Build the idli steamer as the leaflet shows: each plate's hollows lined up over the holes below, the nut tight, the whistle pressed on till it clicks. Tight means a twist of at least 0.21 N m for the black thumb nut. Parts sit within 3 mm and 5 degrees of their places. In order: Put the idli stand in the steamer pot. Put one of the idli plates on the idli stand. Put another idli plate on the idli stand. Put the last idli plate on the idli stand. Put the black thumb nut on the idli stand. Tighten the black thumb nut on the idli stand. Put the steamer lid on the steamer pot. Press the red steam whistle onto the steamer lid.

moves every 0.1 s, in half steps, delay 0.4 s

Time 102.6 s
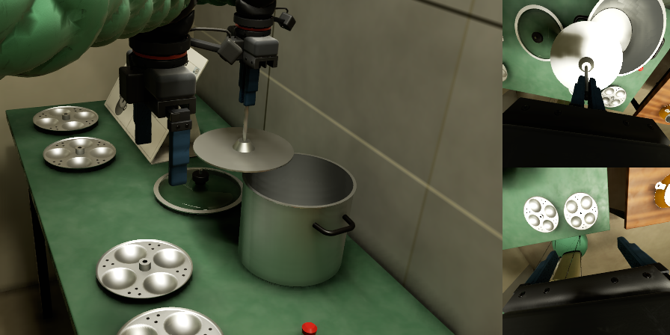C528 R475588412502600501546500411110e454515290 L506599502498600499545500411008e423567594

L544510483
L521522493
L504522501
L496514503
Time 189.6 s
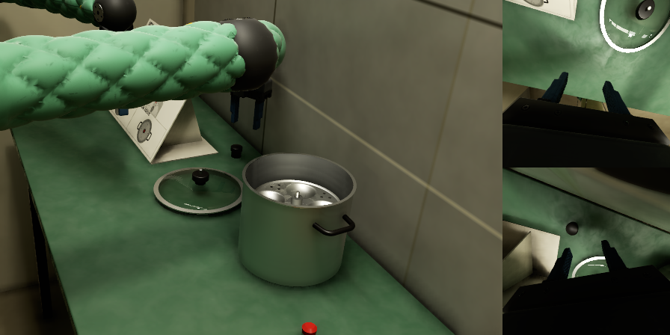C528 R505652593501600501584500446056e496568470 L432628557498600498546499411066e335579634

R494536503
R499530496
R501518496
hold
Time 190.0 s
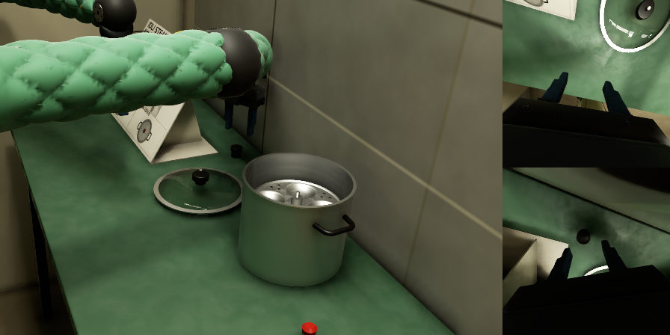C528 R502661599501600501584500446056e491574477 L432628557498600499546499411066e335579634

hold
R498496498
hold
R499498496
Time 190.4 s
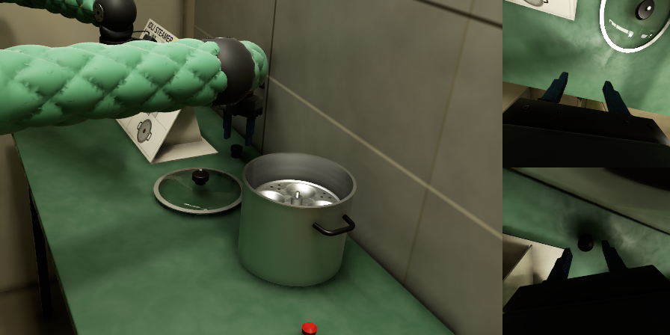C528 R502668600501600501585500447056e489578479 L432628557498600499546499411066e335579634

R499502496
R497508496
R497514496
R497520496
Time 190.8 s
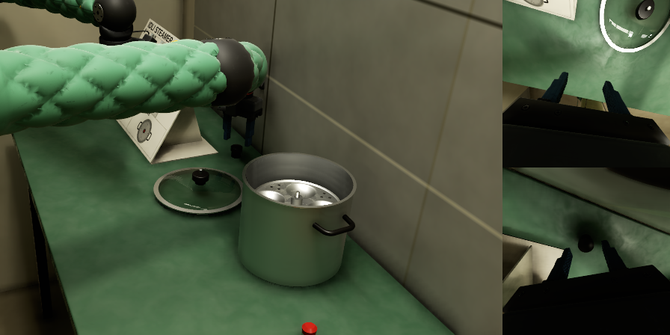C528 R502668600501600501585500447056e489578479 L432628557498600498546499411066e335579634

R498522498
R498520498
R498516498
R498510498
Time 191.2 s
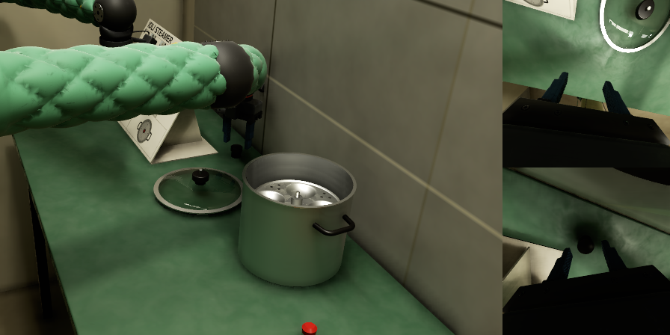C528 R502670600501600501585500447056e489580479 L432628557498600498546499411066e335579634

R497504496
hold
R499496496
R500496498500500500460
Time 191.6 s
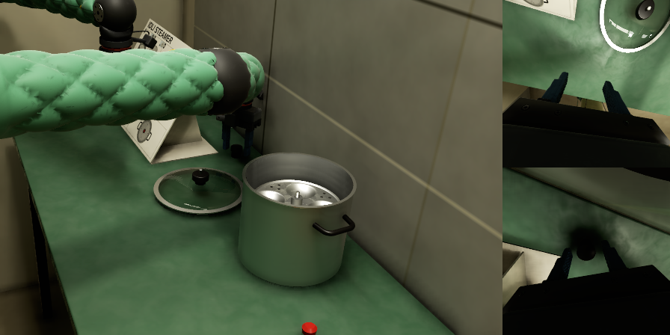C528 R501675600501600501585500447056e488583480 L432628557498600498546499411066e335579634

R500496498500500500460
R497496496502500500460
R497496496502500500460
R499496496500500500490
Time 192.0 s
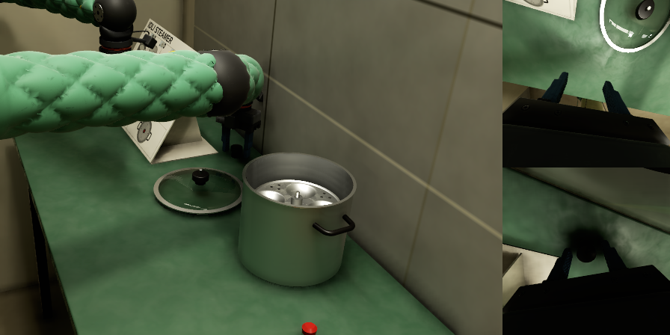C528 R501677600501600501585500447056e488584480 L432628557498600498546499411066e335579634

R500496498500500500490
R500496498500500500490
hold
hold
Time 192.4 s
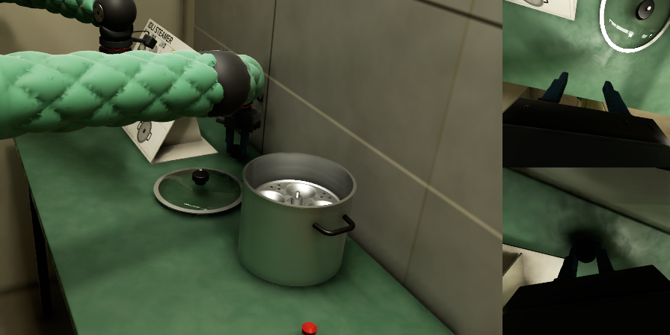C528 R501677600501600502585500447031e488584480 L432628557498600498546499411066e335579634

hold
hold
hold
R497488496
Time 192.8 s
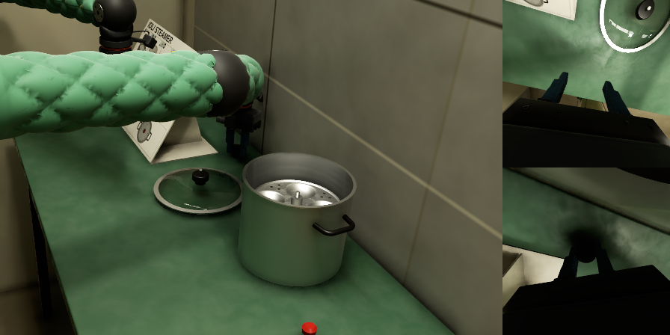C528 R501677600501600501585500447031e487584480 L432628557498600498546499411066e335579634

R497480496
R499466496
R499452496e490482516
R501440494e495478507
R502434488e502480498
R510434470e514478484
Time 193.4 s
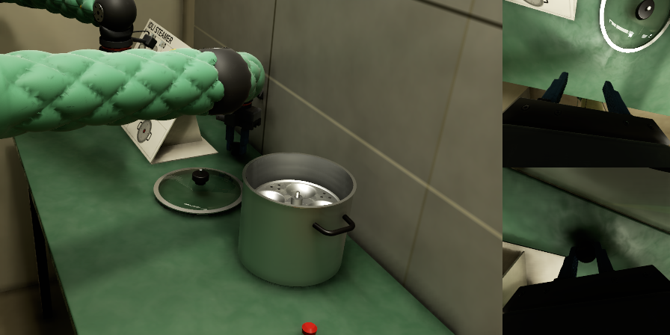C528 R501675600501600502585500447031e488583480 L432628557498600498546499411066e335579634

R516432457500498502500e522470471
R522428446500496502500
R524426440500496500500
R523426438500496500500
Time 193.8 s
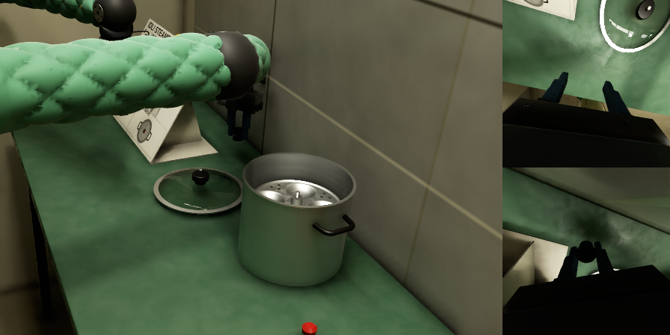C528 R502662599502600502585500447031e491575477 L432628557498600498546499411066e335579634

R522426440
R522428440498498500500
R522430440498496500500
R523436436
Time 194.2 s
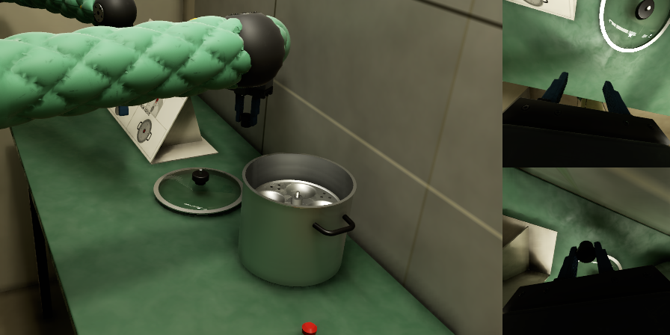C528 R506649589501600502586500449031e499564465 L432628557498600498546499411066e335579634

R524440430500496500500
R521454424500494502500e520480443
R520468418498494502500
R520480414498494500500
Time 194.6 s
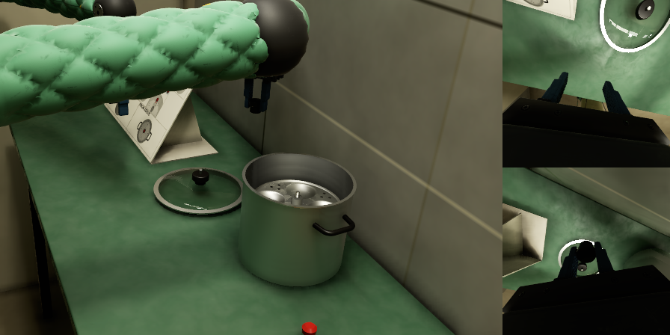C528 R512632574501600502587500451031e506555452 L432628557498600498546499411066e334579634

R519488412500494500500
R519494408500494500500
R519496406500494500500e516502429
R520494404500494500500e514502427
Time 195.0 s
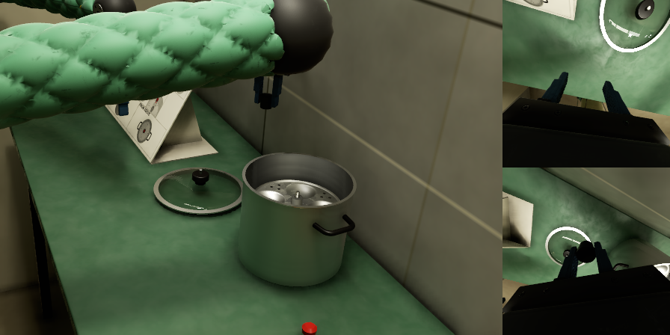C528 R517623558501600502589500455031e512548435 L432628557498600499546499411066e334579634

R519494406498494500500e511508426
R518494404498492500500e507504426
R519494408500492502500
R519494408500494502500
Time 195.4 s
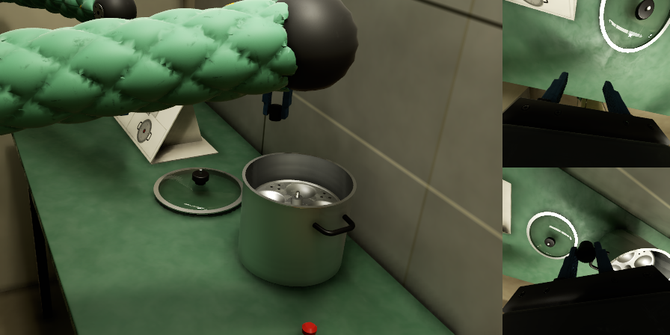C528 R521622538501600502591500459031e516546416 L432628557498600498546499411066e334579634

R519494408500494500500
R519494406498494500500e497504428
R516496413498494500500e495502436
R513500425500494500500
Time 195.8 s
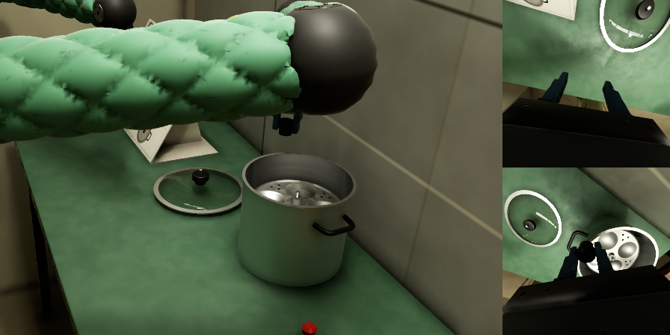C528 R526622518501600502593500464031e518545395 L432628557498600498546499411066e334579634

R510506444500496500500
R507510463
R505516479
R502522488
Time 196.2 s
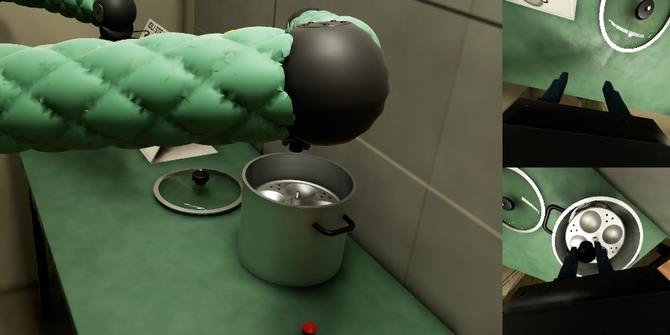C528 R530621501501600502595500468031e517545377 L432628557498600498546499411066e334579634

R501528490
R499532494
R500532498
R498530498
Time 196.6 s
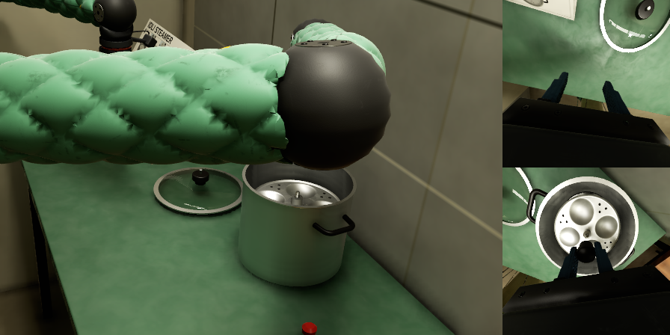C528 R531624492501600502595500470031e516547369 L432628557498600499546499411066e334579634

R498530498e505514518
R500524498
R500516498
hold
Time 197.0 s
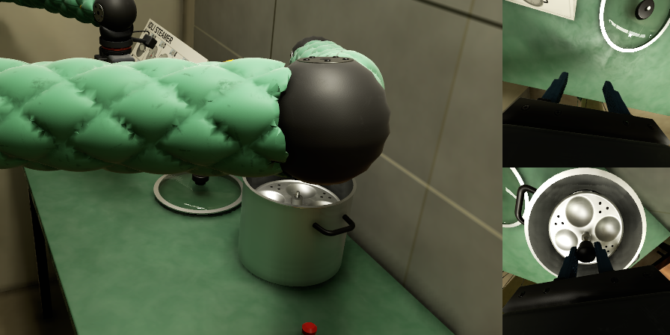C528 R532632491501600502595500470031e516551369 L432628557498600499546499411066e334579634

hold
hold
hold
R500498498
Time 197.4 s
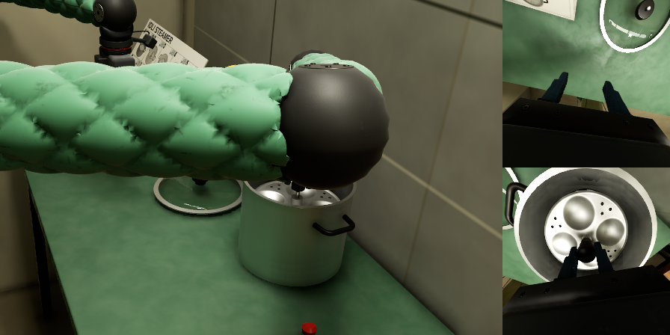C528 R532637491501600502595500470031e517553369 L432628557498600499546499411066e334580634

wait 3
R498498498
R498502498
R500504498
R500502498
R500502498
R498502498
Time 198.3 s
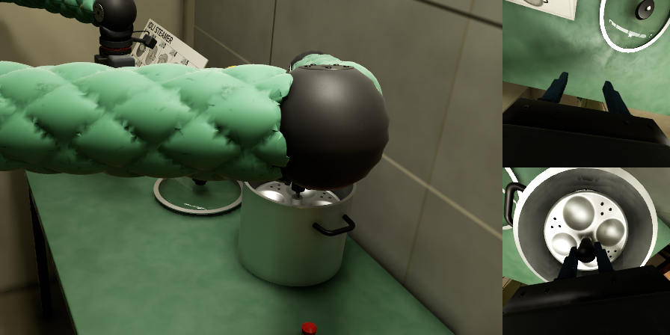C528 R532638491501600502595500470031e517553370 L432628557498600498546499411066e334580634

R497502496
R499502496
hold
hold
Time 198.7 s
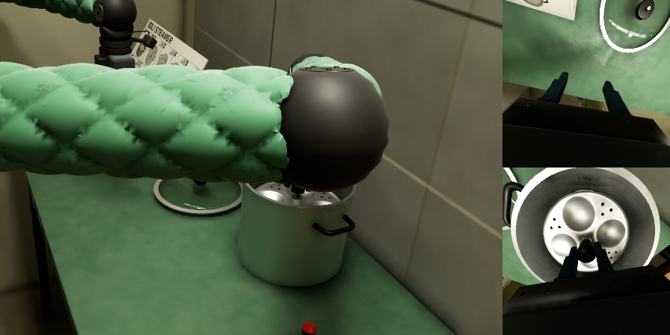C528 R532639491501600502595500470031e517554370 L432628557498600498546499411066e334580634

hold
R498500498
R498502498
R500502498
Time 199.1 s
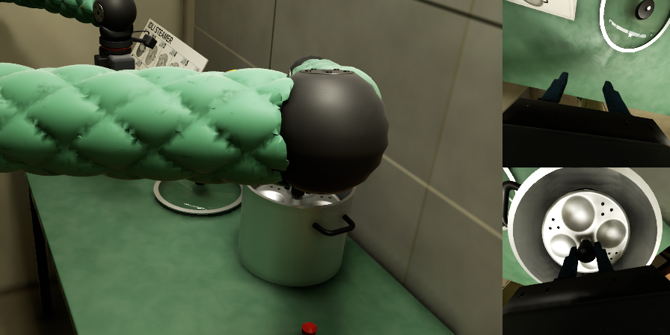C528 R532640491501600502595500470031e517554370 L432628557498600498546499411066e334580634

R500502498
hold
hold
hold
hold
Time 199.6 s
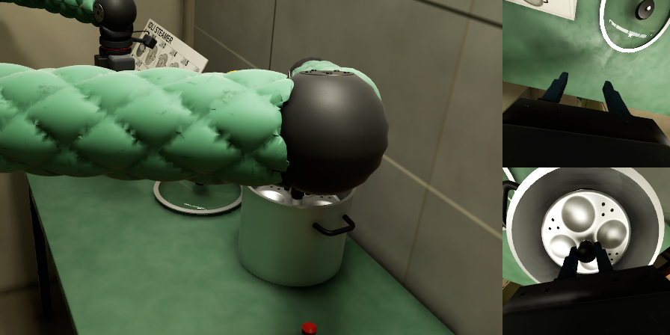C528 R532641491501600502595500470031e517554370 L432628557498600498546499411066e334580634

hold
hold
hold
hold
R498500498
R498502498
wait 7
R499502496500514502500
R499502496500530502500
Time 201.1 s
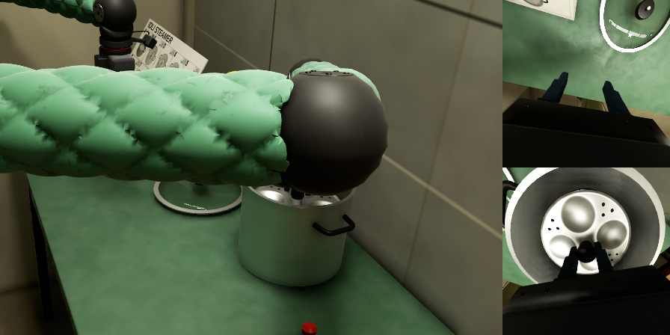C528 R532641491501600502595500470031e517555370 L432628557498600499546499411066e334580634

R500502498500548502500
R498502498500562500500e504504512
R498502498500570500500
R497502496502568502500
R497502496502570500500e501506510
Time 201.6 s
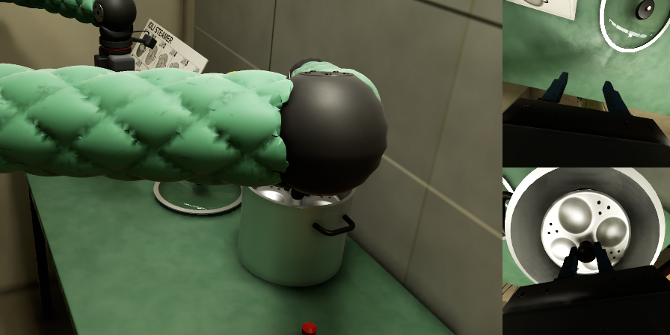C528 R532641491501600502591500460031e517555370 L432628557498600498546499411066e334580634

R499502496500568500500
R500502498500570502500
R498502498500568500500e502500516
R498502498500570500500
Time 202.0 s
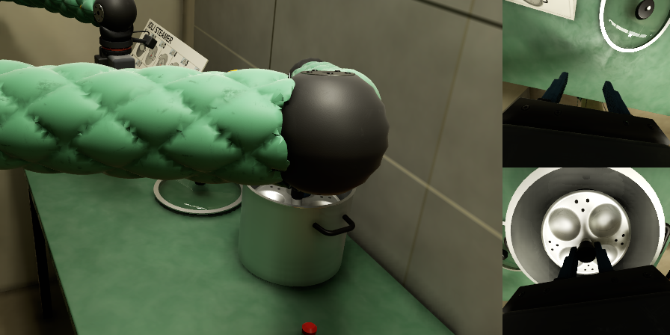C528 R531641491502600501561500421031e517555370 L432628557498600498546499411066e334579634

R498502498500570500500
R499502496500570500500
R499502496500568500500e502500514
R499502496500570500500
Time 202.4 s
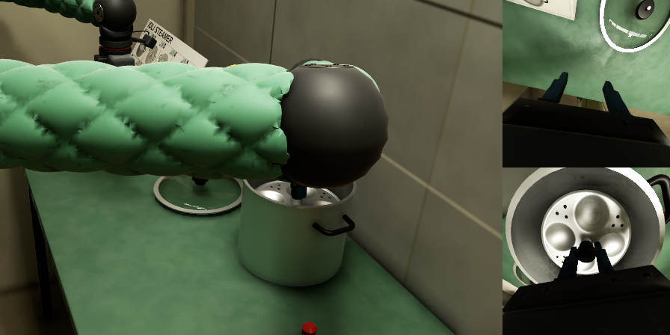C528 R530641491502600500508500400031e517553371 L432628557498600499546499411066e334579634

R498502498500568500500
R498502498500556500500
R498502498500540500500
R498502498500522500500
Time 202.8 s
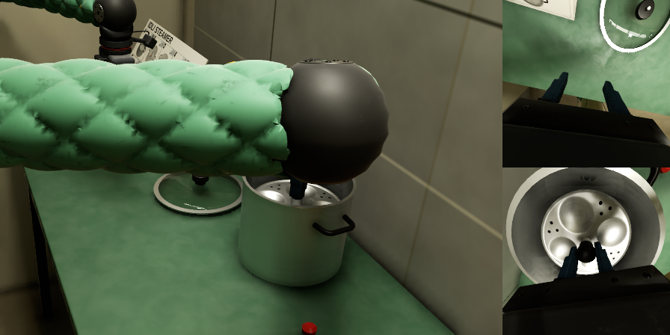C528 R530641492502600499457500410031e517552371 L432628557498600499546499411066e334579634

hold
hold
hold
hold
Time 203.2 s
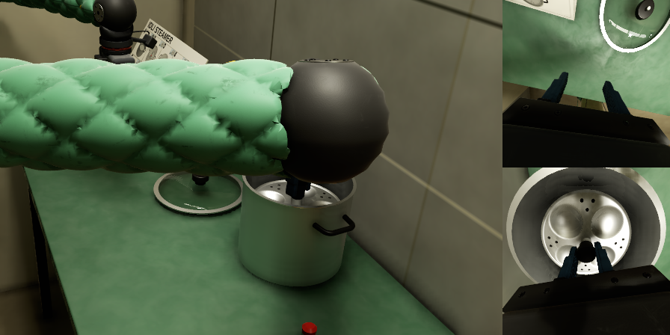C528 R530641492501600498427500432031e517552371 L432628557498600499546499411066e334579634

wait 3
R497502496500520500500
R497502496500544500500e502498516
R499502496500566500500
R500502498500586500500
R500502498500596500500
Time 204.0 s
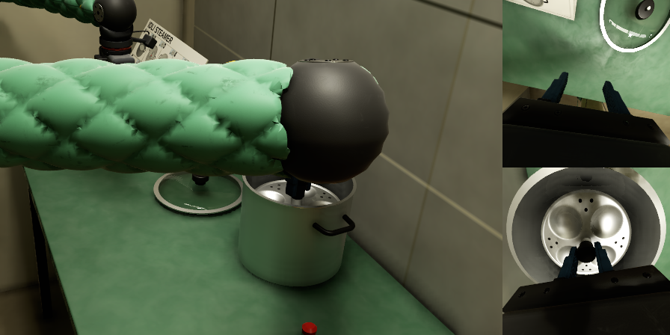C528 R530641493501600498425500434031e517552371 L432628557498600498546499411066e334579634

R500502498500598500500e503498518
R500502498500598500500
R500502498500598500500
R500502498500598500500
